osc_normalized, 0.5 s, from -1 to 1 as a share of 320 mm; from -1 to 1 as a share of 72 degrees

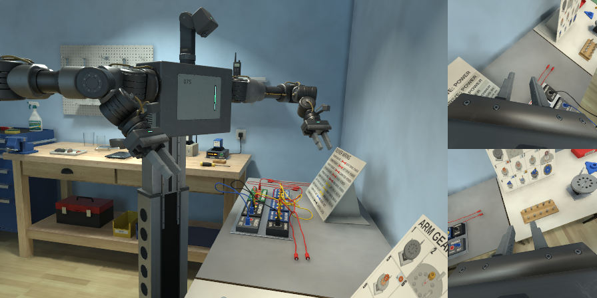R 466 -364 330, 65 30 -70, 42 -91 0, 32. L 474 365 329, 64 -30 -71, -42 -91 0, 32. Base. Camera 1084 -792 513, -71 69 -16, 69 72 3

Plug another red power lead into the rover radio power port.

[0.002, 0.005, 0.000, 0.000, 0.000, 0.000, 0.41, -0.003, 0.002, -0.001, 0.000, 0.000, 0.000, 0.41, 0.000, 0.000, -0.073]
